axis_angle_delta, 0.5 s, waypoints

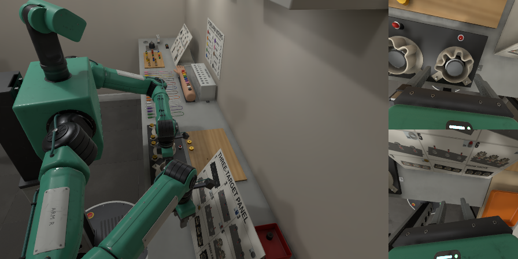R 339 -425 198, 0 0 -100, 15 -99 0, 36. L 390 -61 72, 0 0 -100, -16 -99 0, 110. Base. Camera 215 -825 900, 29 73 -62, 94 -34 3

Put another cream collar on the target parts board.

right position: 0.0 0.0 0.0; rotation: -0.91 -0.25 -0.33 0.1
left position: 0.1 0.3 -4.5
